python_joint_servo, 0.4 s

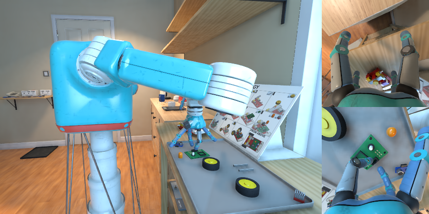R joints 61 53 -70 122 73 -86 -10, 360 -192 844, 0 0 -100, -1 100 0, 19, tips 0 -16 124, 96 0 109, 0 16 123, -95 0 110. L joints 76 49 -70 77 -93 87 58, 551 258 913, 0 0 -100, 96 27 0, 126, tips 0 73 123, 72 0 123, 0 -73 123, -72 0 123. Torso joints 431. Base. Camera 63 -761 1111, 27 95 -17, 96 -27 -1
right.servo_j([1.073, 0.933, -1.224, 2.133, 1.271, -1.505, -0.182])
right.gripper.move(0.019)
right.move_thumb(0.000, -0.016, 0.124)
right.move_index(0.096, 0.000, 0.109)
right.move_middle(0.000, 0.016, 0.123)
right.move_ring(-0.095, 0.000, 0.110)
left.servo_j([1.331, 0.860, -1.215, 1.342, -1.615, 1.518, 1.017])
left.gripper.move(0.126)
left.move_thumb(0.000, 0.073, 0.123)
left.move_index(0.072, 0.000, 0.123)
left.move_middle(0.000, -0.073, 0.123)
left.move_ring(-0.072, 0.000, 0.123)
torso.move(0.431)
base.move(0.000, 0.000, 0.000)

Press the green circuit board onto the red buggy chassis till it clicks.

right.servo_j([1.052, 0.925, -1.240, 2.118, 1.241, -1.488, -0.190])
right.move_index(0.096, 0.000, 0.108)
right.move_ring(-0.097, 0.000, 0.108)
left.move_ring(-0.073, 0.000, 0.123)
